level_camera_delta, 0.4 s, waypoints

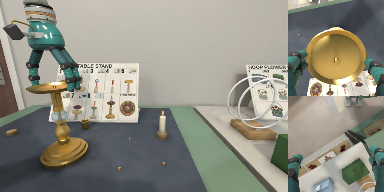R 422 -17 19, 0 100 0, -85 0 52, 126, tips 0 -75 146, 12 74 147, -12 74 147. L -244 65 363, 0 100 0, -97 0 25, 110, tips 0 65 146, 12 -62 148, -12 -62 148. Base. Camera 296, 0 26 96, 100 0 0

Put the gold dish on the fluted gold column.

R500500500m500500500 L501503500500500500502t500502500i500498500m500498500 B500500500
